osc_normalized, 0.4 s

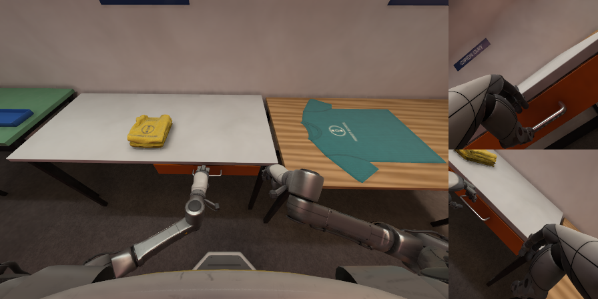R 435 -192 902, 0 0 -100, 98 21 0, 48, tips 13 19 134, 25 83 136, 7 83 135, -12 83 132. L 537 94 790, 60 -1 -80, -80 2 -60, 35, tips 14 -25 134, 25 -77 135, 6 -77 135, -11 -77 131. Base. Head 0 50. Camera 130 -1 1501, 64 0 -77, 0 -100 0

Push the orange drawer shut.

[0.000, 0.000, 0.000, 0.000, 0.000, 0.000, 0.06, 0.000, 0.000, 0.000, 0.000, 0.000, 0.000, 0.000, 0.000, 0.000, 0.000, 0.000, 0.000, -0.148, 0.089, 0.195, 0.001, 0.201, -0.044, 0.21, 0.005, 0.009, 0.000, 0.000, -0.008, 0.000, 0.003, -0.009, 0.000, 0.000, -0.007, 0.000, 0.000, 0.000, 0.000, 0.000, 0.000]
